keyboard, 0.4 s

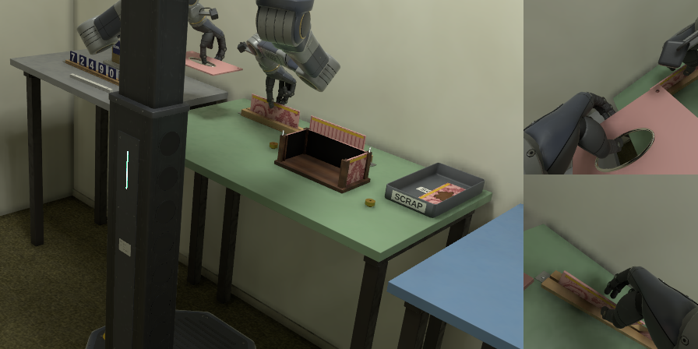R 114 687 2201, 0 100 0, 68 0 73, 22, tips 15 28 124, 24 65 125, 6 65 125, -10 40 66, -21 39 59. L -104 590 2293, 1 100 0, -68 0 -73, 42, tips 15 -17 124, 24 -74 125, 6 -74 125, -10 -43 56, -22 -42 51. Base. Camera 764, 4 39 92, 100 -10 0

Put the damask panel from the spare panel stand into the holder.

R> a1 f11 w1 x1 L> x16
